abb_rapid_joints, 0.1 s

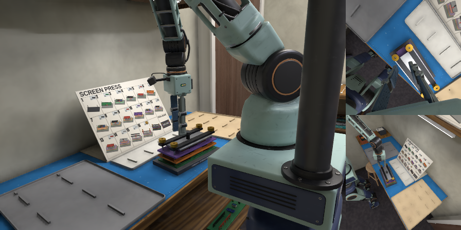R joints -50 39 -78 132 51 52 56, 362 -89 149, 0 0 -100, 88 -47 0, 37. Torso joints 429. Base. Camera -140 562 430, 60 -75 -28, -79 -62 -5
MoveAbsJ [-49.5,38.6,-77.8,131.9,51.1,51.8,55.8], vmax, fine, tool0;
g_MoveTo 37.4;
Set_torso [428.9];
Set_base [0.0,0.0,0.0];

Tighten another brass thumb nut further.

MoveAbsJ [-40.1,33.5,-70.6,129.4,44.6,47.9,28.8], vmax, fine, tool0;
Set_torso [427.6];
Set_base [0.0,-0.1,0.0];
